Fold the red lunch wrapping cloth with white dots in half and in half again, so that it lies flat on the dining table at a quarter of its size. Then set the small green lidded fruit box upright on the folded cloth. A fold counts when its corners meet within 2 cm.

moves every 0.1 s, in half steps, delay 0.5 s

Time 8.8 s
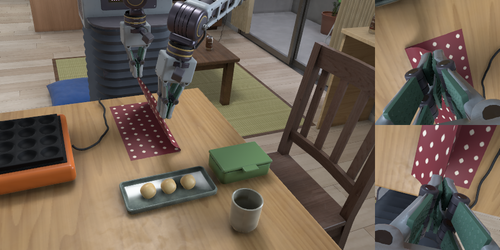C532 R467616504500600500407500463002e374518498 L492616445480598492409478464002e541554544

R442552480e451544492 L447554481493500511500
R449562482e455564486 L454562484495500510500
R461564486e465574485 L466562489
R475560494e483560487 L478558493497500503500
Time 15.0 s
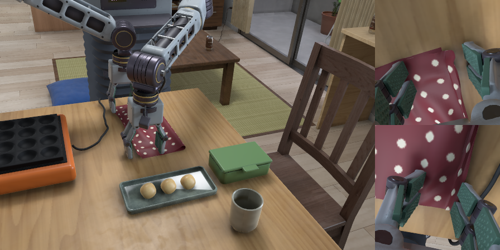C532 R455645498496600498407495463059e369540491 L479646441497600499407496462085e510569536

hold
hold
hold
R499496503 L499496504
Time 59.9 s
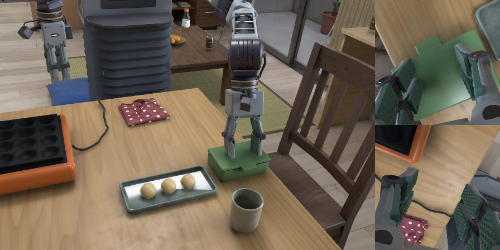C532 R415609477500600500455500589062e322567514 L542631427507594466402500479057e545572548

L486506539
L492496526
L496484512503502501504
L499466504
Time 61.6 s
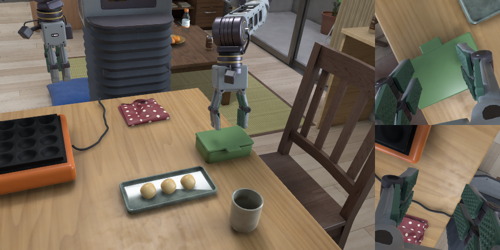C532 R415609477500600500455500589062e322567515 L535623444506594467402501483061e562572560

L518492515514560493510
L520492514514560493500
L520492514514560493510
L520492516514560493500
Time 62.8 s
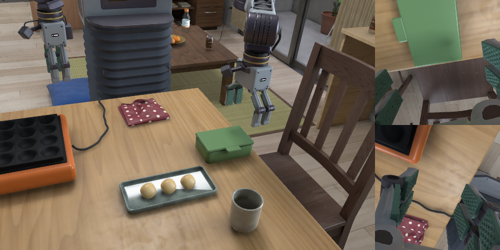C532 R415609477500600500455500589062e322567515 L548620452500600499461500592112e556564553

L496518501
L493542498
L490556497
L493556498
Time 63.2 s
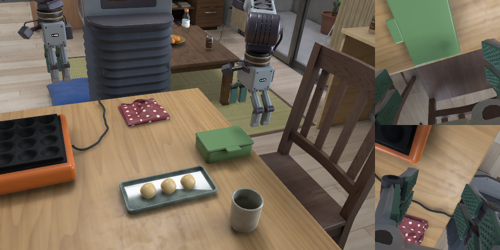C532 R415609477500600500454500589062e322567515 L548621452500600500464500593112e556564553

L496556501
L499552503
L501542504
L501530502
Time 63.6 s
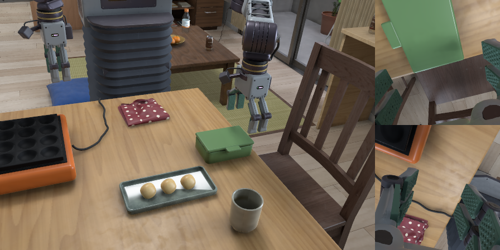C532 R415609477500600500455500589062e322567515 L547629451500600500464500593112e553568552

L499514503
hold
L501496504
L501496504500500500460
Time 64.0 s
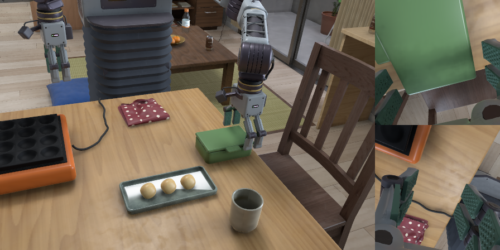C532 R415609477500600500454500589062e322567515 L546641450500600500464500593112e551573551

L501498504500500500460
L499496503500500500460
L501496502500500500469
hold
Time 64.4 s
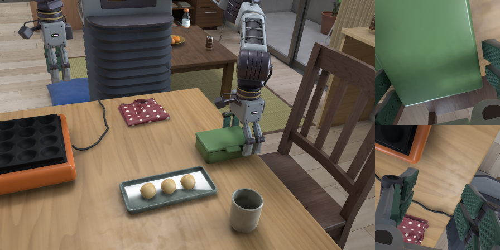C532 R415609477500600500455500589062e322567515 L546643450500600500464500593112e550574551

L501496504
hold
hold
hold
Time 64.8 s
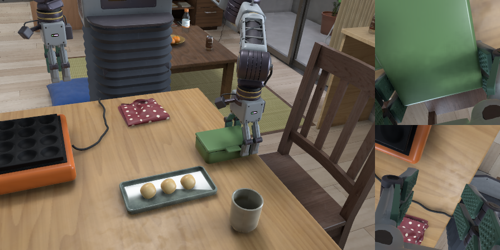C532 R415609477500600500455500589062e322567515 L546643450500600501464500593090e550574551

L499478504
L499460504e501482497
L501444502e503470497
L501442504e501474497
L501460504
hold
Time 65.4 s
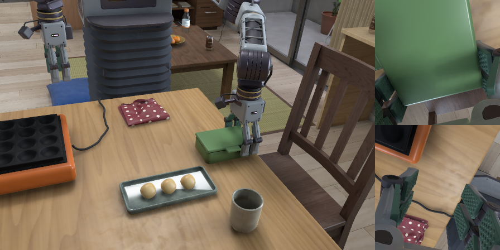C532 R415609477500600500455500589062e322567515 L546643450500600501464500593090e550574551

L499498503
L501496502498500501500
hold
hold
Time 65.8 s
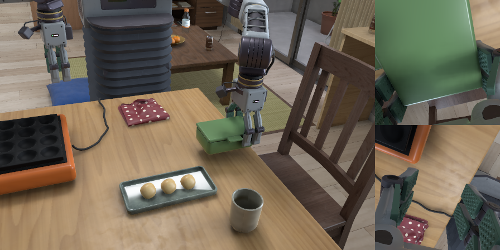C532 R415609477500600500455500589062e322567515 L546632450500600500464500593090e553568551

L473496524
L446494544501498502500
L431492558501496502500
L424492563501496502500
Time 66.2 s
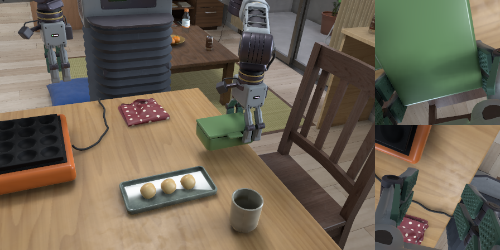C532 R415609477500600500455500589062e322567515 L546632450500600500464500593090e553568552

L419494565501496502500e522508522
L417494565501496502500e516506516
L418494567503496501500e510508511
L416494568e508508510
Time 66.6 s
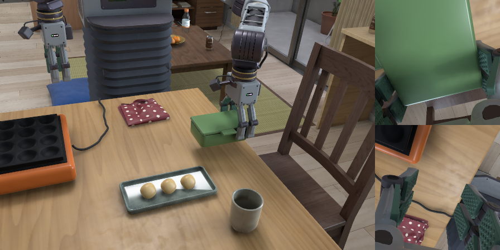C532 R415609477500600500455500589062e322567515 L539631456501600500463501593090e560570557

L418494567501496502500e504506505
L418494567
L418494567501496502500
L417494565
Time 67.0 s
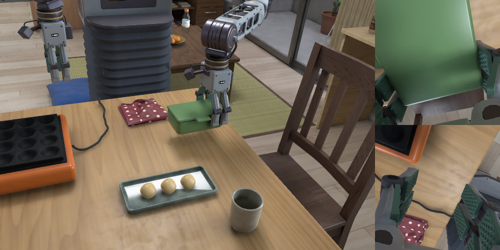C532 R415609477500600500455500589062e322567515 L521631470501600499460501591090e565572562

L420500562503498501500
L429508557503496501500
L451530541
L474548522
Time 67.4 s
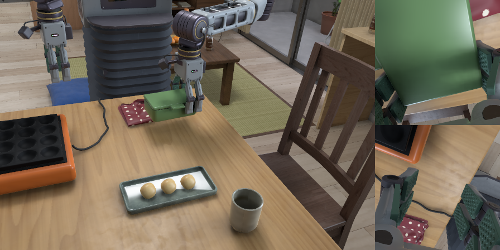C532 R415609477500600500455500589062e322567514 L502630485501600499457501590090e566573564

L491548512e494518502
L499534504
L501514502
L501504502498500501522
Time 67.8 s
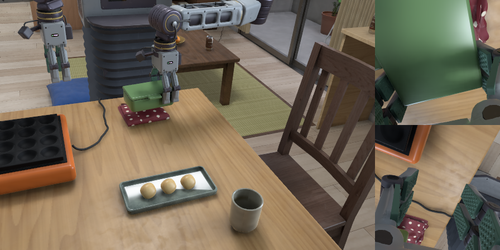C532 R415609477500600500455500589062e322567514 L486632497501600500455500589090e563577562

hold
hold
hold
hold
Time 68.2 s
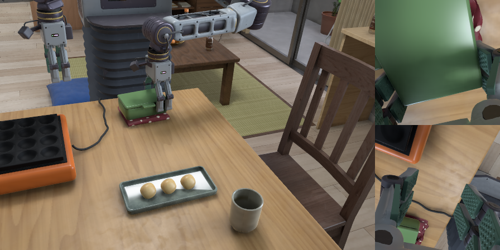C532 R415609477500600500455500589062e322567514 L484642499500600500455500589090e562580562

hold
hold
hold
hold
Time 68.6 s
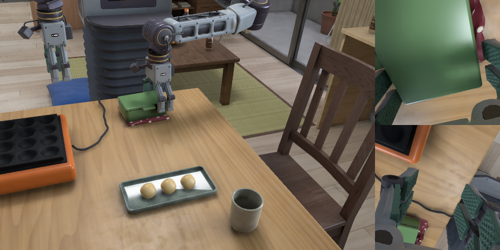C532 R415609477500600500455500589062e322567514 L484642499500600500455500589112e562580562

hold
L503472501
L503444501
L501426502
L501418502
L501412502
L501410502e500460489
L499422503e498460488
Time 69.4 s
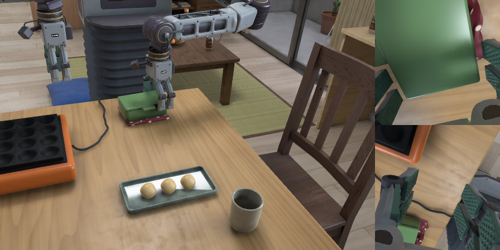C532 R415609477500600500455500589062e322567514 L484636499500600500454500589112e563578562

L501436502e497472491
L501464502
L501488502
hold
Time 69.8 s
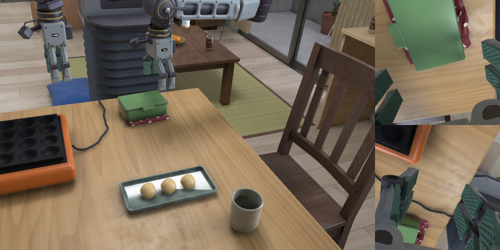C532 R415609477500600500455500589062e322567514 L484618499500600499455501589112e563571561

hold
L501498504
hold
hold
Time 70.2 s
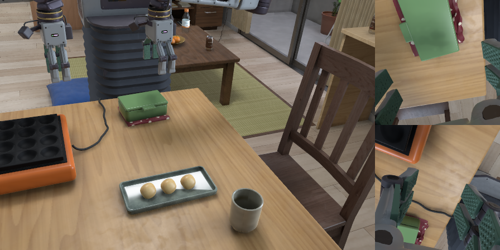C532 R415609477500600500455500589062e322567514 L484610499500600500454501589112e563567560

hold
hold
hold
hold
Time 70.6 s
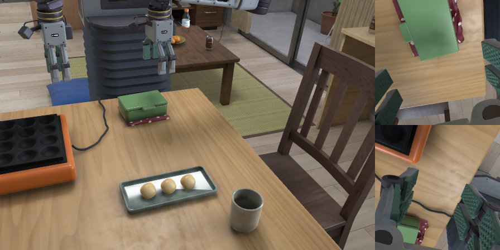C532 R415609477500600500455500589062e322567514 L484610499500600500454500589112e563567560

hold
hold
hold
hold
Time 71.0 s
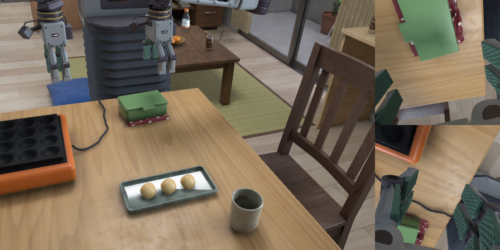C532 R415609477500600500455500589062e322567514 L484610499500600500454500589112e563567560

done
